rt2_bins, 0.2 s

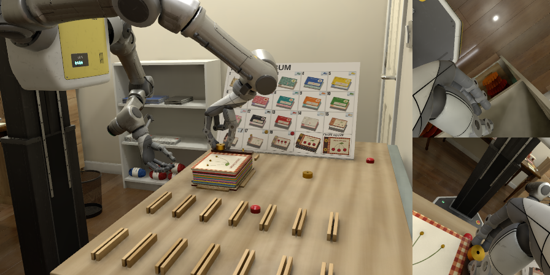R 577 -44 923, 0 0 -100, -99 11 0, 21, tips 15 30 134, 26 67 135, 7 67 135, -11 44 71. L 275 232 752, 94 0 -34, 34 1 94, 14, tips 16 -36 134, 25 -66 136, 6 -66 135, -11 -67 131. Base. Camera 915 -982 1198, -36 90 -25, 93 37 -4

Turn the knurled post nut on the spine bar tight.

0 128 128 128 127 128 59 250 129 144 123 127 122 126 127 122 125 128 128 126 128 128 128 128 128 128 220 128 128 128 128 128 128 128 128 128 128 128 128 128 128 128
